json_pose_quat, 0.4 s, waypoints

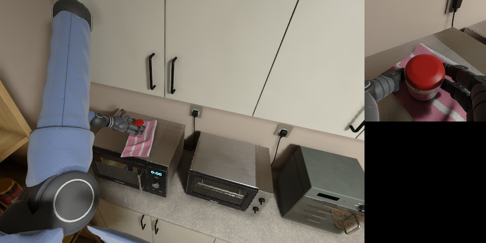R 213 -874 1191, -51 -67 -54, -80 60 0, 53, tips 0 -41 176, 15 34 178, -15 36 178. Camera -224 -112 1968, 17 -74 -65, -96 -27 7
{"arm": {"position": [0.213, -0.874, 1.191], "rotation": [0.427, 0.393, -0.786, 0.212], "gripper": 0.053, "thumb": [0.000, -0.041, 0.176], "index": [0.015, 0.034, 0.178], "middle": [-0.015, 0.036, 0.178]}}

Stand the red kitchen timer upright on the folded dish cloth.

{"arm": {"position": [0.213, -0.874, 1.183], "rotation": [0.426, 0.393, -0.787, 0.212], "gripper": 0.038, "thumb": [0.000, -0.012, 0.167], "index": [0.015, 0.010, 0.171], "middle": [-0.015, 0.013, 0.172]}}
